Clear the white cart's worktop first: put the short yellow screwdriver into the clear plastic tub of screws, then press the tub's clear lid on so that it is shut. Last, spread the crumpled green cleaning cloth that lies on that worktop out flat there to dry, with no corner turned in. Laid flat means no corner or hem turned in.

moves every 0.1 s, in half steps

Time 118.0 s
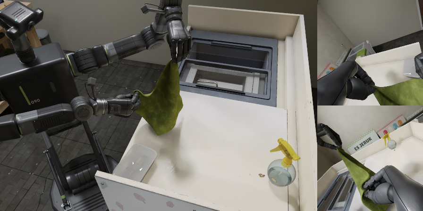C545 R471675445542535583588505453000t515542625i527550626m504548626r487547622l472549609e356654384 L512643457497597475475523594000t513461625i517449626m504451625r487453622l472451609e486664531

R516430541507514502500e525474525 L573506548504498492500
R515432539507514502500 L573508548
R515430539508512499500 L572506546503498495500
R516432541508512499500 L573508548504498492500
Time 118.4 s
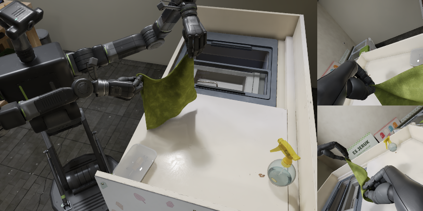C545 R475661453549532581584508446000t515542625i527550626m504548626r487547622l472549609e361649389 L527645467501597477475522594000t513461625i517449626m504451625r487453622l472451609e486663531

R516432541506512500500e525452542 L571508548504498492500
R513436540506512500500e520440548 L568506547504498494500e501480491
R511446532504510501500e515442546 L557504538503498495500
R508460523504508501500e511454539 L541500529503498495500
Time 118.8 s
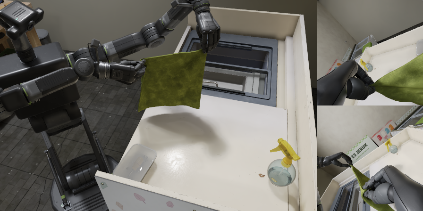C545 R478649461555529578579511440000t515542625i527550626m504548626r487547622l472549609e364639397 L541647476504598479475521594000t513461625i517449626m504451625r487453622l472451609e486660529

R504476511 L521500512
L505498503
hold
hold
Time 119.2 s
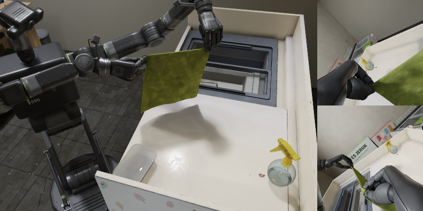C545 R479648462556528578578511439000t515542625i527550626m504548626r487547622l472549609e364636400 L543647477505598480475521595000t513461625i517449626m504451625r487453622l472451609e486659528

R496498499
hold
hold
hold
